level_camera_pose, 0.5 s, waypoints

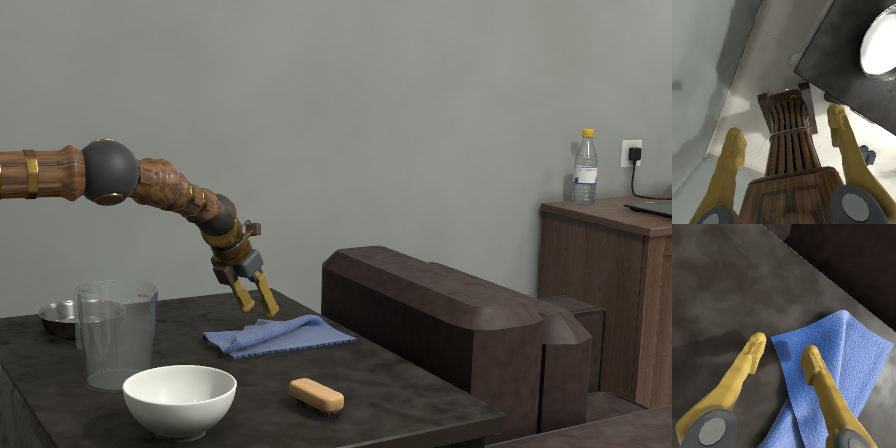R -131 483 1735, 34 87 36, 77 -3 -64, 46. L -693 302 1704, 0 100 0, 96 0 -27, 100. Camera 1253, 0 19 98, 100 -2 0
R467621684534587536577497436046 L327575676500600500596500473100

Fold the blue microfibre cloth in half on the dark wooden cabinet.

R468626684
